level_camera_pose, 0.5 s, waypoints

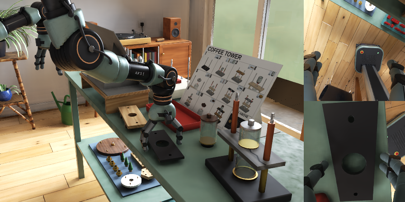R 32 502 921, 0 100 0, -96 0 -28, 103, tips 0 -61 146, 12 59 147, -12 59 147. L -430 332 1255, 0 100 0, 77 0 -63, 126, tips 0 75 145, 12 -74 147, -12 -74 147. Base. Camera 525, 0 36 93, 100 0 0
R508625480500600500404500472103t500500500i500500500m500500500 L393583564500600500577500437126t500500500i500500500m500500500 B500500500

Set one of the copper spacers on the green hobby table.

R513606479500600500404500472094t500505500i500496500m500496500 L392583564500600500577500437126
